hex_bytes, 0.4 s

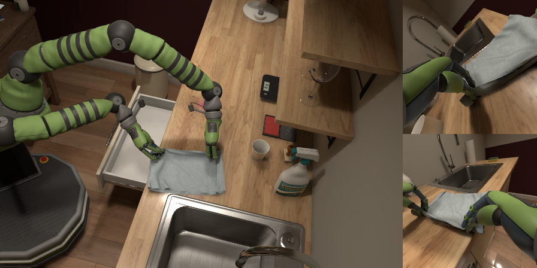R -49 1160 817, 67 74 6, 11 -2 -99, 0, tips 11 39 145, 25 43 145, 6 54 145. L 157 1159 808, 20 97 -16, 4 15 99, 0, tips 15 -31 147, 24 -45 144, 4 -42 144. Camera 2098, 8 79 61, 100 -10 0

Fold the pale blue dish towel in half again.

7F87F48097F87FB80BFF980080080080080080080080080080280580F800800800FFF800800800800800800800800800
